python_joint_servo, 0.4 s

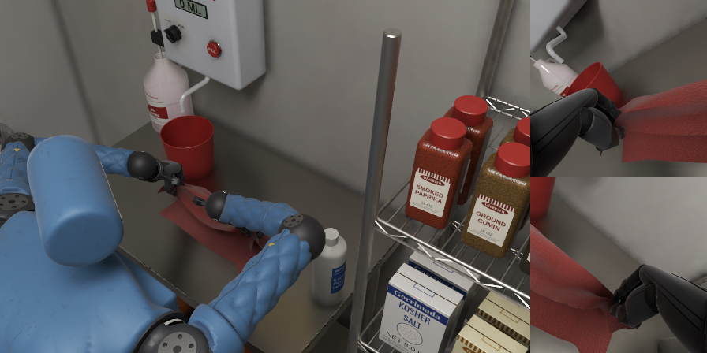R joints 96 3 -114 91 -128 70 -76, 517 45 993, 2 0 -100, 100 -2 2, 0, tips 17 39 122, 24 54 125, 6 56 124, -13 49 121. L joints 73 62 -87 118 36 -77 87, 496 318 995, 2 1 -100, -92 -38 -2, 0, tips 17 -42 121, 25 -59 124, 6 -58 124, -13 -56 121. Torso joints 454. Camera -200 -662 2116, 55 49 -68, 64 -77 -4
right.servo_j([1.671, 0.055, -1.991, 1.590, -2.233, 1.225, -1.333])
right.gripper.move(0.000)
right.move_thumb(0.017, 0.039, 0.122)
right.move_index(0.024, 0.054, 0.125)
right.move_middle(0.006, 0.056, 0.124)
right.move_ring(-0.013, 0.049, 0.121)
left.servo_j([1.273, 1.083, -1.525, 2.064, 0.635, -1.343, 1.521])
left.gripper.move(0.000)
left.move_thumb(0.017, -0.042, 0.121)
left.move_index(0.025, -0.059, 0.124)
left.move_middle(0.006, -0.058, 0.124)
left.move_ring(-0.013, -0.056, 0.121)
torso.move(0.454)

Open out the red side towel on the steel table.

right.servo_j([1.806, 0.095, -1.911, 1.652, -2.124, 1.362, -1.308])
right.move_thumb(0.020, 0.066, 0.110)
right.move_index(0.022, 0.036, 0.116)
right.move_middle(0.006, 0.045, 0.120)
right.move_ring(-0.013, 0.048, 0.121)
left.servo_j([1.439, 1.088, -1.484, 2.090, 0.775, -1.373, 1.364])
left.move_thumb(0.020, -0.063, 0.111)
left.move_index(0.024, -0.043, 0.117)
left.move_middle(0.006, -0.051, 0.121)
left.move_ring(-0.013, -0.055, 0.121)
torso.move(0.452)
